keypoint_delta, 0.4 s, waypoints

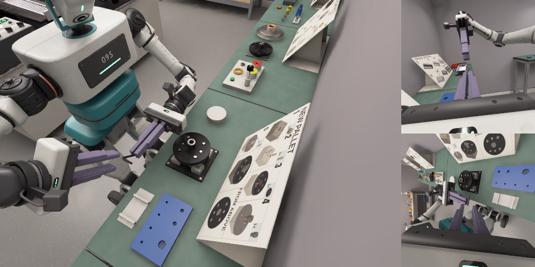R -221 444 264, 34 71 62, -34 70 -62, 25. L -185 502 329, -48 0 -88, -88 -1 48, 5. Base. Camera 695, -1 79 61, 100 1 0

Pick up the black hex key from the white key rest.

R504507505498503499501496505 L499500499505500498496500503
